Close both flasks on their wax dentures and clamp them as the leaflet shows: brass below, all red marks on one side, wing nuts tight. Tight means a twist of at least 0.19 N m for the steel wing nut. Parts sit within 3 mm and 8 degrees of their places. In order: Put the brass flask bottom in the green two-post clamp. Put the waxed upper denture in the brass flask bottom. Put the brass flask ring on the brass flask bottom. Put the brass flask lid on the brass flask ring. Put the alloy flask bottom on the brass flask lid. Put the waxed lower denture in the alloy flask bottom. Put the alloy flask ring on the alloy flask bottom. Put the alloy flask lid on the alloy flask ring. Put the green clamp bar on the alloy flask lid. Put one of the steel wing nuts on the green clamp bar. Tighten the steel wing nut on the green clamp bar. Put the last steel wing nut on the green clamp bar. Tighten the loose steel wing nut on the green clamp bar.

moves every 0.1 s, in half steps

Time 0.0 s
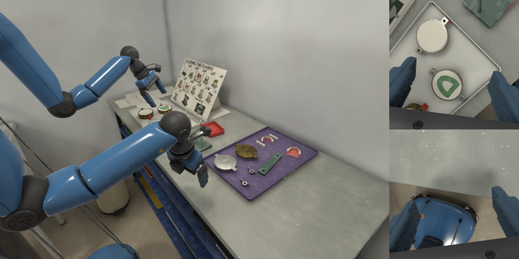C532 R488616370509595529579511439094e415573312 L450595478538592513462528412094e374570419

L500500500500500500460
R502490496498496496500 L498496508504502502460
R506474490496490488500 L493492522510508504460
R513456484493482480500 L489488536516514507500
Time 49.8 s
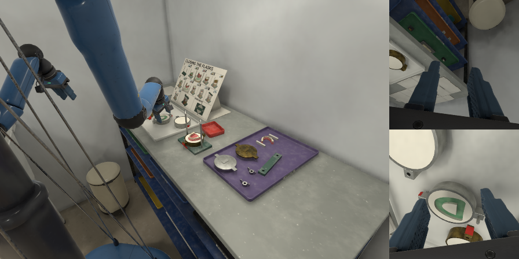C532 R448629499502591542442535426067e443571394 L348585473507591541402499518038e334573380

hold
hold
hold
hold
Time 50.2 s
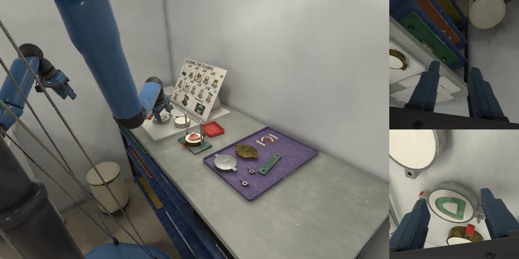C532 R449628498502591542442536427067e442571394 L348584472507591541402499518038e333573382

hold
hold
L498502504
hold
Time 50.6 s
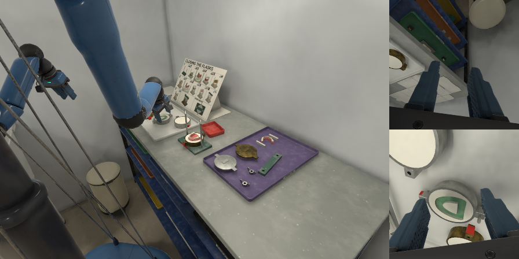C532 R448629499502591542442535426067e442571394 L348585473507591541402499518038e333573382

hold
R490498506500504506496
R475498515497508514500
R463496527495514520500
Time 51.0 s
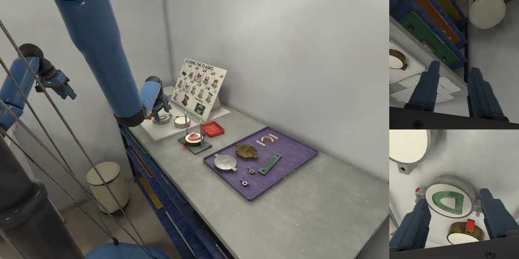C532 R445628501498591541437530429063e442570397 L348584472507591541402499518038e333573382

R451496536495518524496
R447496538493518528496
R447494536491518528496
R449494534491520528496
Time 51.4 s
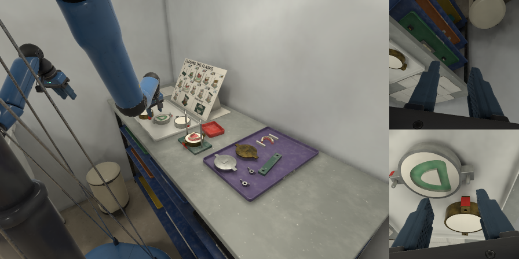C532 R433628509485592536422512438055e441566407 L348584473507591541402499518038e333573382

R451496532493518526496
R463508527495512518496
R475518521496506510496
R488514512498502504496
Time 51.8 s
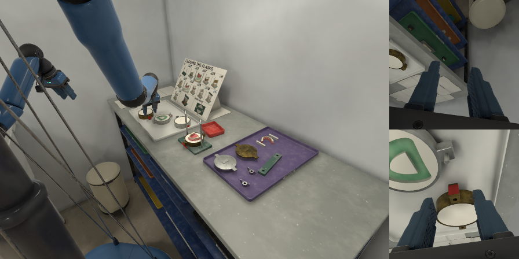C532 R425630515477591534417500445047e440562416 L348584473507591541402499518038e333574382

R498502504500500500496
R500498498500500500496
R500498498500500500496
R500502500500500500495
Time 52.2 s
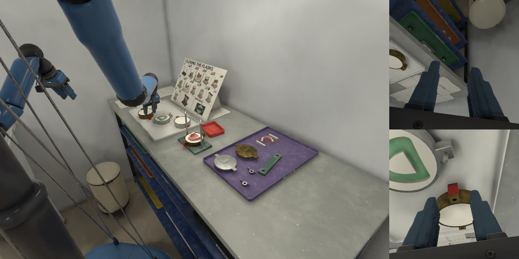C532 R425630515477591534417500445038e440562416 L348584473507591541402499518038e333573382

R498514506502500500500
R494528512
R489536516
R489538516
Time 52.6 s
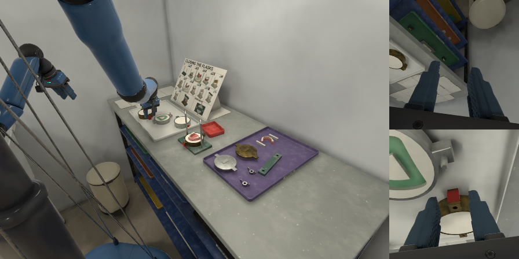C532 R424637518477591535417500445038e439559420 L348584473507591541402499518038e333573382

R493532514
R496522508
R498510504
hold
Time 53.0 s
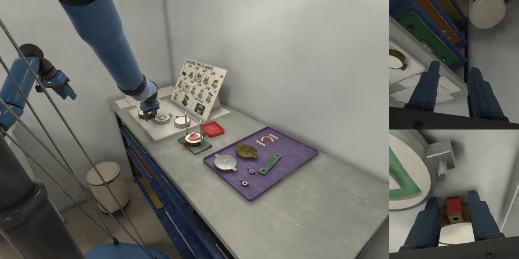C532 R423641519477591535417500445038e439555426 L348584473507591541402499518038e333573382

R500498500
hold
R500500500500500500462
hold
hold
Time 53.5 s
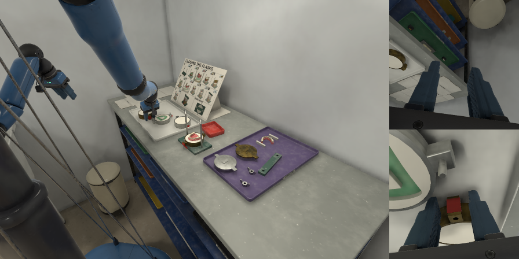C532 R423641519477591535417500445033e439555426 L348584473507591541402499518038e333573382

hold
hold
hold
R500496500
R500480498
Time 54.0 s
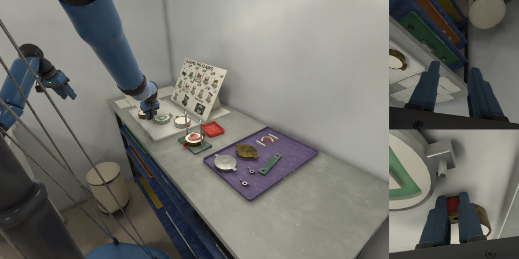C532 R423641519477591535417500445015e439555426 L348584473507591541402499518038e333574382

R500464500
R500456502
R500456498
R500472498
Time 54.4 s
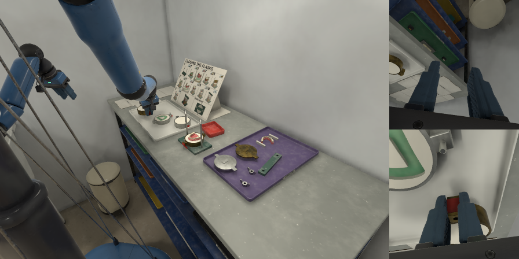C532 R423633519477591534417500445015e439558422 L348584473507591541402499518038e333574382

R500490500
hold
hold
R500498500502500502500
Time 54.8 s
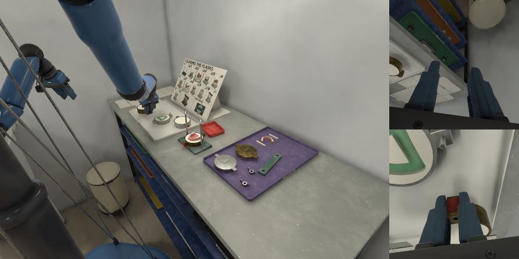C532 R423632519477591534417500445015e439558422 L348584473507591541402499518038e333574382

hold
R494496488502504502500
R489494468502512502500
R482490441500520502500
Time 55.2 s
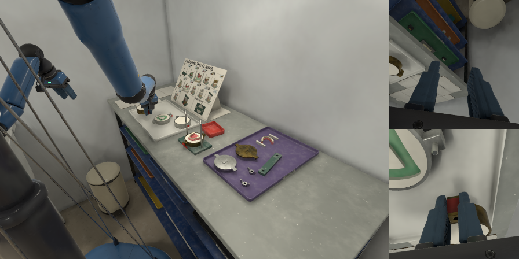C532 R422632516478591535414499449015e438561417 L348585473507591541402499518038e333574382

R475488417498528504500
R472488405498534504500
R474488399498538506500
R482488395498540508500
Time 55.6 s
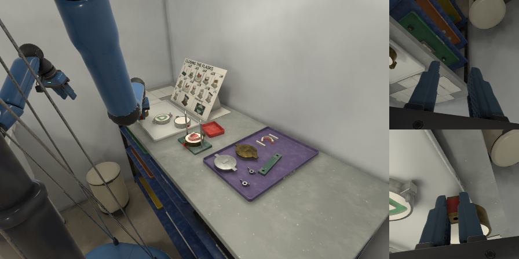C532 R417629496485591538404496472015e437570395 L348584473507591541402499518038e333574382

R494488396496542510500
R508488396496544512500
R522486397494544512500
R534486399493546514500
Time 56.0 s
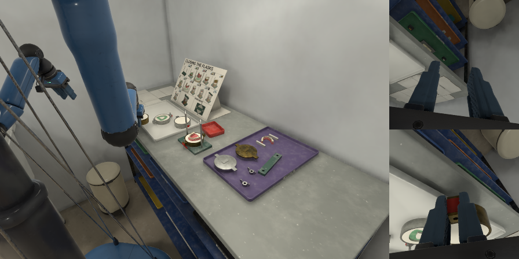C532 R418627473491592538401488506015e440574372 L348584473507591541402499518038e333574382

R544486404493548514500
R556488408492548510500
R569488417492548504500
R581488429494546496500
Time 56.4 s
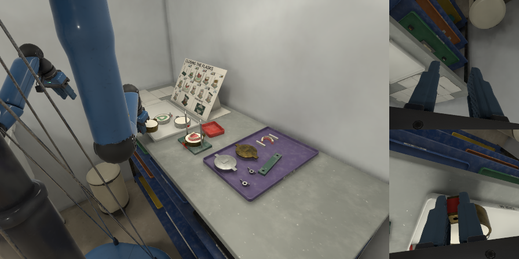C532 R431624453498594534411482543015e443572353 L348584473507591541402499518038e333573382

R592488439494544488500
R598488448497542482500
R600490454499542478500
R603492464499538478500
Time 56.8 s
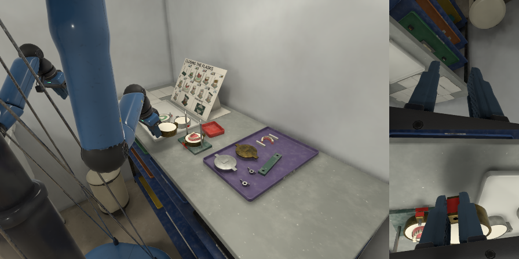C532 R452622441519594529429493570015e441570344 L348584473507591541402499518038e333573382

R605498478501532480500
R596510500503522484500
R581522525500510490500
R563524532
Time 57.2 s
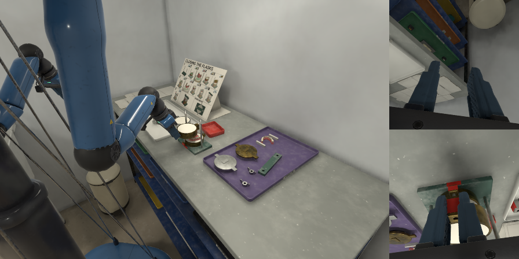C532 R472624440532591524442499581015e436571348 L348584473507591541402499518038e333574382

R539522526
R519514515
R506504504502500498500
hold
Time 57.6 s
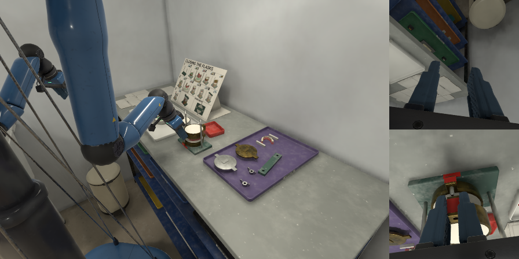C532 R478628444533591524442499581015e435572353 L348584473507591541402499518038e333573382

hold
R500496500500500496500
hold
hold
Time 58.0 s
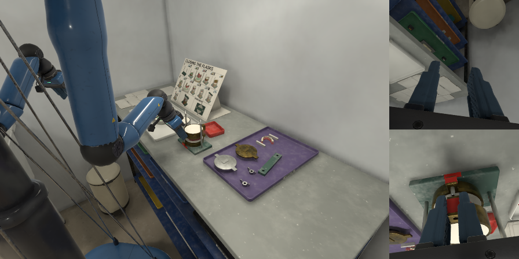C532 R478627444534591524442500581015e436572353 L348584473507591541402499518038e333573382

R500502500502500496500
R500506498
R498510496502500496500
R498510498
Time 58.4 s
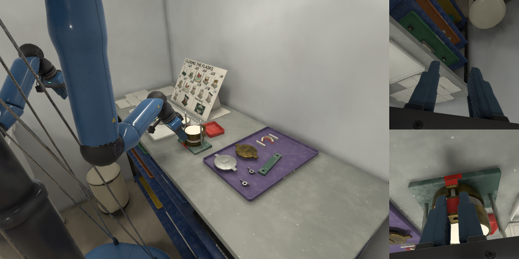C532 R478629444536590525442501581015e436572352 L348584473507591541402499518038e333573382

hold
hold
R500506500
hold
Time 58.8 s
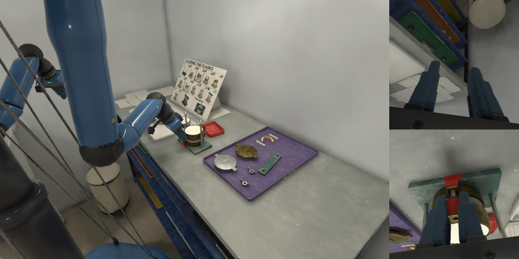C532 R478629444536590525442501582015e436572352 L348584473507591541402499518038e333573382

hold
R500498498
R500488498
R500486502
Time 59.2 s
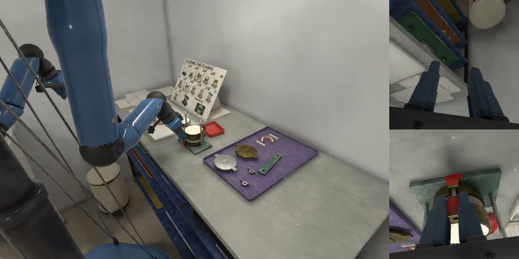C532 R478628444536590525442501581015e436572352 L348584473507591541402499518038e333574382

hold
hold
R500496498
hold
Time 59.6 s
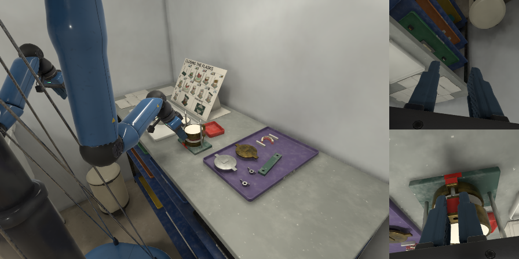C532 R478628444536590525442501581015e436572352 L348584473507591541402499518038e333574382

R500498498
R498502498500502500500
R498508498
R500510500502500500500
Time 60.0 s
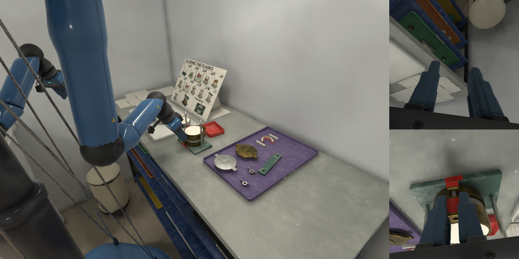C532 R477629444535590524443500582015e436572352 L348584473507591541402499518038e333574382

R500504500
hold
hold
R500508498
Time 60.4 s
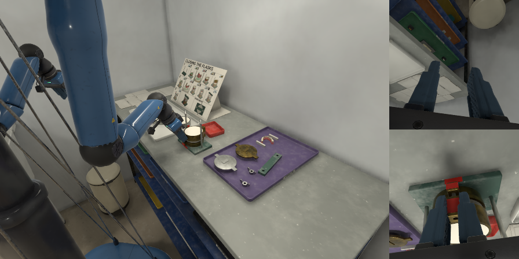C532 R477630444535590525442500582015e436572352 L348584473507591541402499518038e333574382

R500516498
R500510498
hold
hold
R500500498500500500522
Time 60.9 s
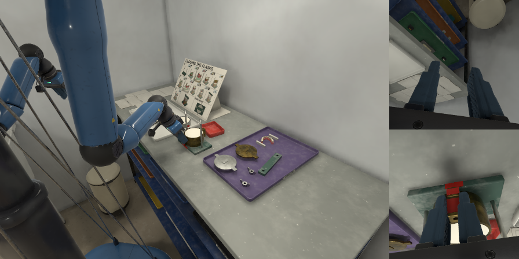C532 R477633444535590525442500582015e436572352 L348584473507591541402499518038e333573382

hold
hold
hold
R500500500
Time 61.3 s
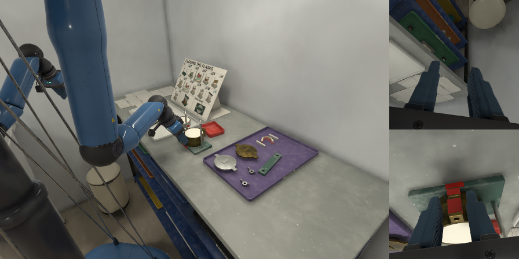C532 R477633443535591525442500582038e436572352 L348584473507591541402499518038e333573382

hold
R496488498
R488466492
R496450500502500502500
